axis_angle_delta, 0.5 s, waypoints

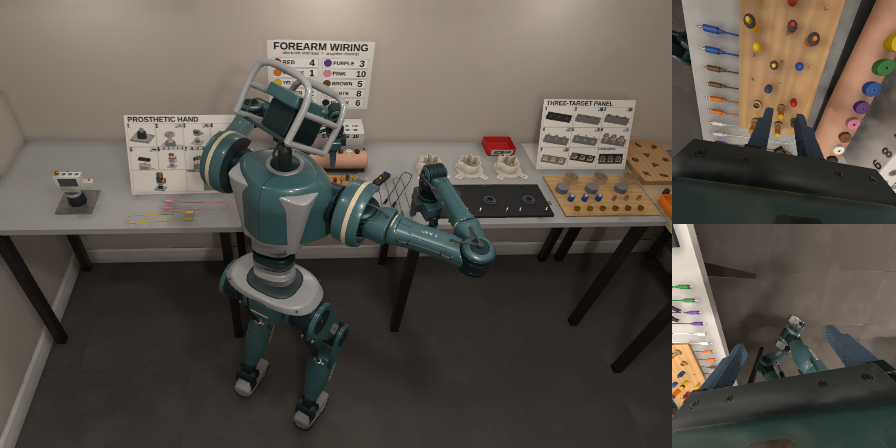R 290 -344 1023, 0 0 -100, -71 -70 0, 110. L 528 95 947, 0 0 -100, 86 50 0, 30. Base. Camera -855 -553 2120, 65 29 -71, 46 -89 6

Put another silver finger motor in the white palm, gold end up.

right position: 0.0 0.0 0.0; rotation: 0.23 -0.35 -0.91 0.2
left position: 0.0 0.0 0.0
base: 2.1 -3.9 0.0
